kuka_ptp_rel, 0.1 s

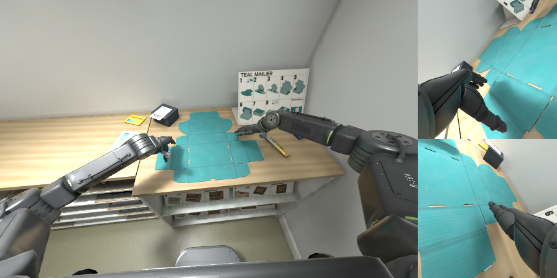R joints 77 46 -98 75 97 -42 -17, 598 -235 903, -11 -5 -99, 75 66 -11, 23, tips 46 87 63, 23 120 81, 4 125 91, -15 122 82, -33 103 72. L joints 44 48 -60 111 31 -62 47, 536 158 925, 8 -3 -100, -97 24 -9, 81, tips 13 10 103, 18 -89 104, 3 -90 105, -11 -90 102, -24 -88 86. Torso joints 781. Base. Head -3 48. Camera 133 -4 1449, 67 -3 -74, -5 -100 0

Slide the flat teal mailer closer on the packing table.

R: PTP_REL {A1 0.75, A2 0.31, A3 -0.65, A4 -0.26, A5 -1.40, A6 -0.79, A7 3.71}
R: GRIP(23.5)
L: PTP_REL {A1 1.92, A2 -0.62, A3 -0.15, A4 -3.95, A5 4.12, A6 -1.29, A7 -3.47}
